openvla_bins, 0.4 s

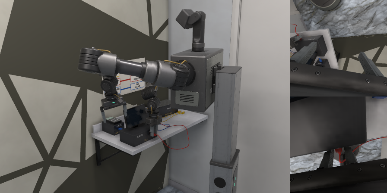R 59 247 1848, 1 96 28, 70 -21 69, 26. L -165 113 1532, 9 87 49, -91 28 -32, 110. Base. Camera 784, -3 -96 -27

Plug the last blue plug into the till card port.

131 119 123 128 128 128 60 128 128 128 128 128 128 255 128 128 128
